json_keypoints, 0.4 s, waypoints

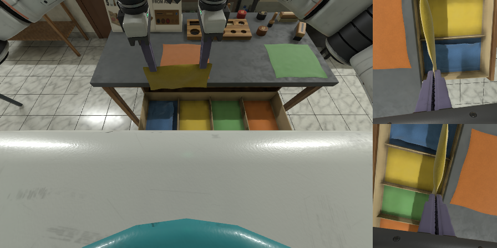R 511 -60 942, 0 0 -100, 100 8 0, 2. L 496 120 942, 0 0 -100, -100 -8 0, 2. Base. Head 0 66. Camera 130 0 1262, 41 0 -91, 0 -100 0
{"right": {"points": [511.3, -60.4, 1061.7, 499.9, -60.9, 941.7, 522.1, -59.0, 941.6]}, "left": {"points": [496.0, 119.8, 1062.1, 484.6, 118.7, 942.1, 506.8, 120.5, 942.0]}, "base": [0.0, 0.0, 0.000], "head": [0.001, 1.150]}

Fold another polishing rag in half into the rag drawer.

{"right": {"points": [509.2, -57.8, 1061.7, 499.1, -60.4, 941.7, 519.6, -54.5, 941.7]}, "left": {"points": [460.5, 114.9, 1062.3, 449.6, 111.6, 942.4, 470.0, 117.5, 942.2]}, "base": [-0.3, 0.0, 0.000]}
